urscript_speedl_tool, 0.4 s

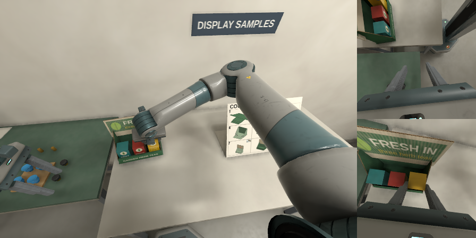R -132 554 403, -10 91 41, 97 0 23, 57. L -451 498 183, 25 96 7, 24 0 -97, 65. Base. Head -11 45. Camera 680, 0 71 71, 100 0 0

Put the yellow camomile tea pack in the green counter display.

speedl(in_tool([-0.022, 0.001, 0.048, 0.00, 0.00, 0.00]), a=5) # right
rq_move(146) # right
speedl(in_tool([0.000, 0.000, 0.000, 0.00, 0.00, 0.00]), a=5) # left
rq_move(126) # left
set_base([0.000, 0.000, 0.000])
set_head([0.00, 0.00])
